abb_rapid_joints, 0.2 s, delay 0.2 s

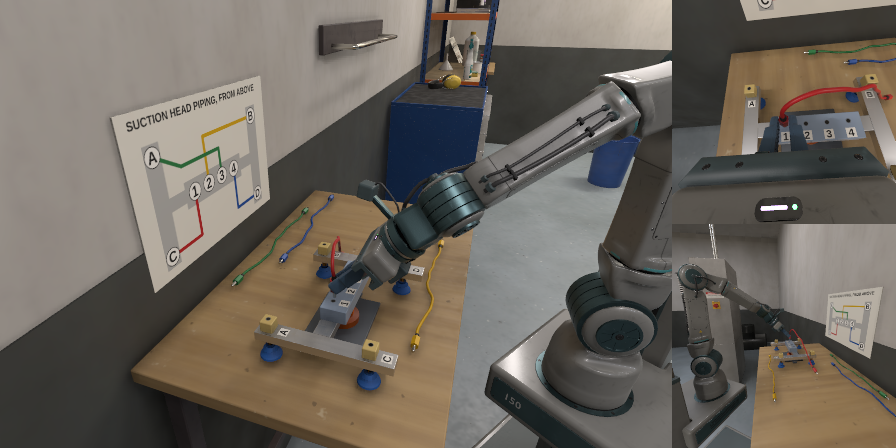R joints 52 -5 25 126 -44 26 64, 437 -272 131, 39 -58 -72, -83 -55 0, 14. Torso joints 387. Base. Camera 776 163 525, -54 -71 -46, -80 60 0
MoveAbsJ [52.3,-5.5,24.5,125.9,-43.7,25.7,63.7], vmax, fine, tool0;
g_MoveTo 13.5;
Set_torso [387.0];
Set_base [0.0,0.0,0.0];

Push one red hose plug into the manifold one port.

MoveAbsJ [52.5,-5.2,24.6,126.0,-44.4,25.4,64.4], vmax, fine, tool0;
g_MoveTo 0.0;
Set_base [0.2,0.0,0.0];
